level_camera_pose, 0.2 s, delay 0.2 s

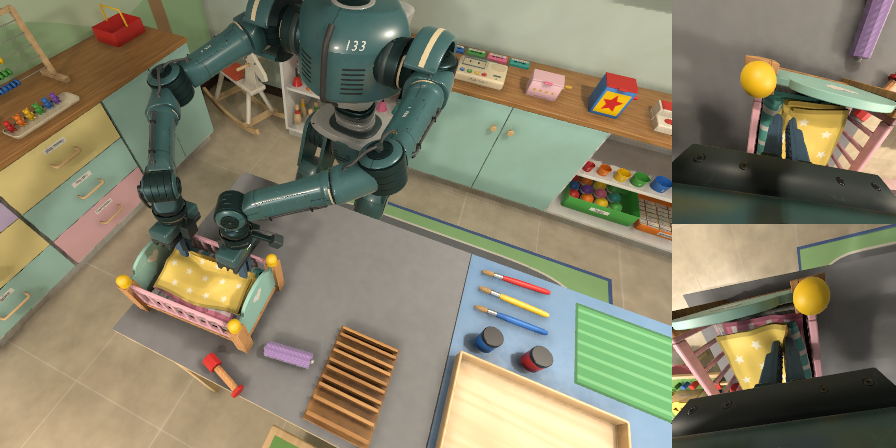R -345 737 448, -5 99 -11, 34 11 93, 6. L -191 738 392, -4 99 -10, -35 -11 -93, 6. Base. Camera 846, 3 81 59, 100 -4 0
R414684362495599489534511593006 L452684348496599490465489407006 B500500500

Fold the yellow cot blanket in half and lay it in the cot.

R414684362496599490535511593011 L452684348496599491465490407011
